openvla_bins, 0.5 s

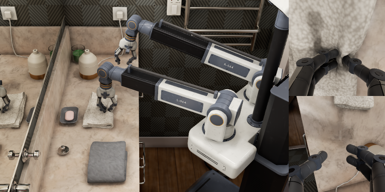R -111 -185 2022, -25 73 64, -97 -18 -17, 34, tips 0 -26 146, 12 25 147, -12 25 147. L -198 67 1944, -6 78 63, 100 9 0, 6, tips 0 19 145, 12 -5 146, -12 -5 147. Camera 1308, 1 -78 -63

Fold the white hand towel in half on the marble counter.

128 128 128 128 128 128 69 128 128 128 128 128 128 128 128 128 126 117 119 128 138 116 0 128 121 123 128 133 124 128 133 124
